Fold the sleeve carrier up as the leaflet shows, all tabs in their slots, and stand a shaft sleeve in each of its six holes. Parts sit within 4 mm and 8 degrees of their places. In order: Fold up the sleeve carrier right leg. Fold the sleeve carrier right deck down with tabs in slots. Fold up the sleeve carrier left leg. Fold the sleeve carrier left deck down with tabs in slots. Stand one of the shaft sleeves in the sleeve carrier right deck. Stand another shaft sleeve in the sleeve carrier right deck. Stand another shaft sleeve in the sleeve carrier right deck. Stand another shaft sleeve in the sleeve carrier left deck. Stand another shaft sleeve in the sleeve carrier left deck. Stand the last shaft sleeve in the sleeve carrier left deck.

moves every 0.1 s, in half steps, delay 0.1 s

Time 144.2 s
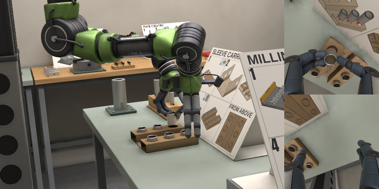C512 R529581523500600500490500401126t500425645i512574647m488574647e447518538 L520592589497600503575504434022t500519629i512482630m488479631e434517638

L501510502
L503520501
L504530501
L503532501
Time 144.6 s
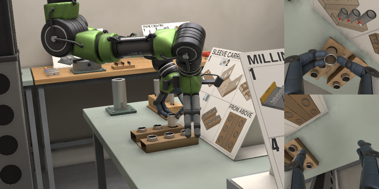C512 R529581523500600500490500401126t500425645i512574647m488574647e447518538 L521595589497600503575504434022t500520629i512482630m488479631e435517638

L498534501
L498532501t500497499m500504498
L498524501t500499500i500501500m500501500
Lt500501500i500499500m500499500
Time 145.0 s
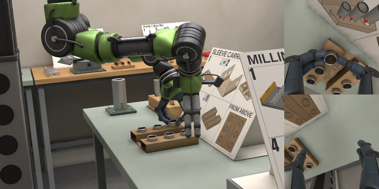C512 R529581523500600500490500401126t500425645i512574647m488574647e447518538 L521600589497600503575504434022t500520630i512482630m488479631e437517637

Lt500502500i500498500m500498500
L496496501t500504500i500496500m500497500
L496476501t500506501i500495500m500496500
L495452504t500509501i500493500m500494500
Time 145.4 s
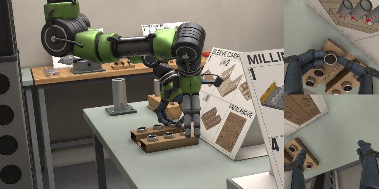C512 R529581523500600500490500401126t500425645i512574647m488574647e447518538 L521601589497600503575504434027t500522629i512479631m488477631e437517637

L483430518t500506500m500496499
L464422538499500498500m500498499
L440436565
L421456583497500499500
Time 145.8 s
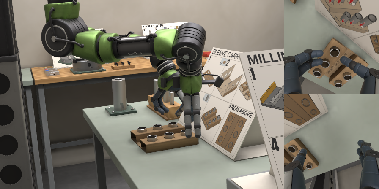C512 R529581523500600500490500401126t500425645i512574647m488574647e447518538 L518590592498600503575504434039t500529629i512473631m488472631e432518640

L411474592497502499500
L409482597497502499500
L409484597497502499500
L410484595497500499500
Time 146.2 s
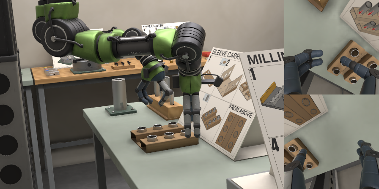C512 R529581523500600500490500401126t500425645i512574647m488574647e447518538 L504585606499600501574502433039t500529629i512473631m488472630e414518648

L419486582497500499500
L433488567499500498500
L457492543
hold
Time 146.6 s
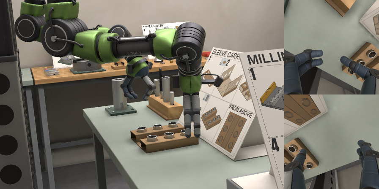C512 R529580523500600500490500401126t500425645i512574647m488574647e447518538 L492583619500600499574500433039t500529629i512473631m488472630e397515651

hold
L498500501500500500500
L498500501
hold
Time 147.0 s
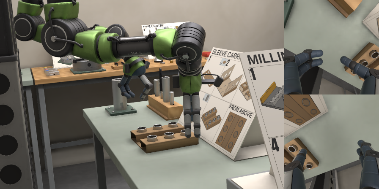C512 R529581523500600500490500401126t500425645i512574647m488574647e447518538 L491583621500600500574500433039t500529629i512473631m488472630e394514651

hold
hold
hold
hold
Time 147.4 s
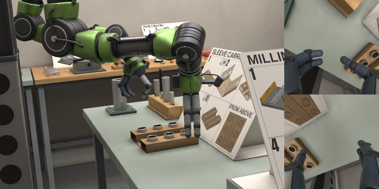C512 R529581523500600500490500401126t500425645i512574647m488574647e447518538 L490583621500600500574500433039t500529629i512473631m488472630e394514651

hold
hold
hold
